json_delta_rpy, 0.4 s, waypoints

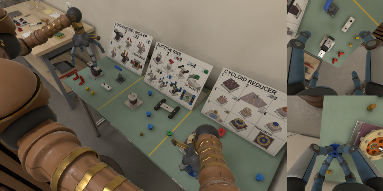R 512 -483 74, 0 0 -100, 93 -38 0, 21, tips 0 -21 178, 20 0 178, -1 20 179, -21 0 178. L 449 446 214, 0 0 -100, 0 -100 0, 195, tips 0 110 179, 110 0 179, 0 -110 179, -110 0 179. Base. Camera 184 -621 900, 37 57 -73, 81 -59 -6

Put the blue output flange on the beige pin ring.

{"right": {"position": {"x": 34.2, "y": 22.7, "z": 67.6}, "rotation": {"roll": -0.1, "pitch": -0.2, "yaw": -8.3}, "grip": 0.03, "thumb": {"thumb_x": 0.0, "thumb_y": 13.5, "thumb_z": -6.7}, "index": {"index_x": -20.1, "index_y": -0.2, "index_z": -11.5}, "middle": {"middle_x": 0.7, "middle_y": -20.9, "middle_z": -12.1}, "ring": {"ring_x": 20.8, "ring_y": 0.5, "ring_z": -11.9}}, "left": {"position": {"x": 0.3, "y": 0.8, "z": -0.4}, "rotation": {"roll": -0.2, "pitch": 0.0, "yaw": 0.0}}, "base": {"forward": -0.1, "left": 0.3, "turn_left": 0.0}}
